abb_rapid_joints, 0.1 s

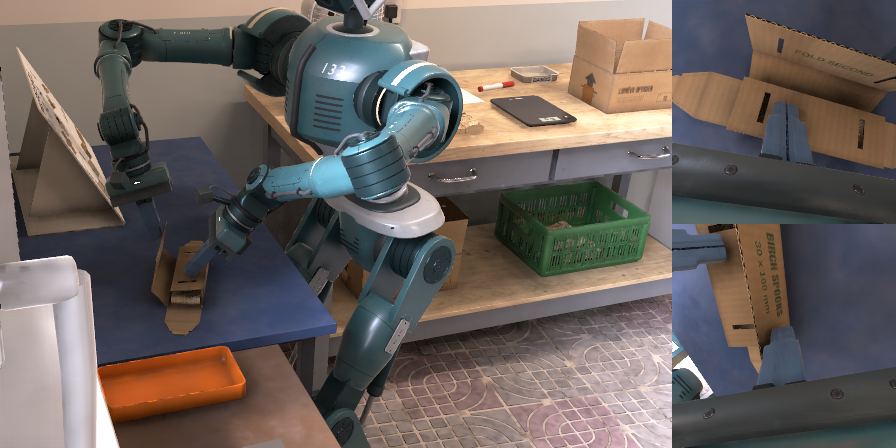R joints 93 31 -104 97 -72 67 1, 429 -55 78, -17 28 -95, 84 -47 -29, 0. L joints 97 36 -123 129 -148 53 86, 420 60 54, 53 -34 -78, -53 -85 0, 0. Torso joints 354. Base. Camera 1181 1336 888, -58 -68 -44, -78 63 6
T_ROB_R: MoveAbsJ [93.3,30.9,-104.1,97.0,-71.7,67.3,0.9], vmax, fine, tool0;
T_ROB_R: g_MoveTo 0.0;
T_ROB_L: MoveAbsJ [97.4,36.1,-123.2,128.7,-148.5,52.6,86.4], vmax, fine, tool0;
T_ROB_L: g_MoveTo 0.0;
Set_torso [354.4];
Set_base [0.0,0.0,0.0];

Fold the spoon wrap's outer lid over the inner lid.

T_ROB_R: MoveAbsJ [92.5,34.1,-104.0,103.0,-74.4,61.3,6.3], vmax, fine, tool0;
T_ROB_R: g_MoveTo 0.3;
T_ROB_L: MoveAbsJ [96.9,36.3,-123.5,129.0,-148.6,52.8,86.5], vmax, fine, tool0;
T_ROB_L: g_MoveTo 5.0;
